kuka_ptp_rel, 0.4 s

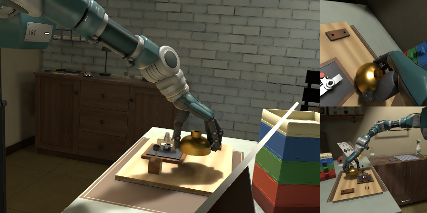R joints 90 40 -116 88 -117 34 -135, 637 -114 73, 0 0 -100, 92 39 0, 75, tips 15 6 125, 21 97 127, 4 95 126, -13 93 121, -28 94 107. Torso joints 762. Base. Camera 714 -890 321, -21 96 -20, 97 23 8

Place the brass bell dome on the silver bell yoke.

PTP_REL {A1 5.77, A2 2.66, A3 0.68, A4 15.91, A5 -4.83, A6 8.10, A7 8.63}
GRIP(60.5)
SET_torso({t1 -2.2})
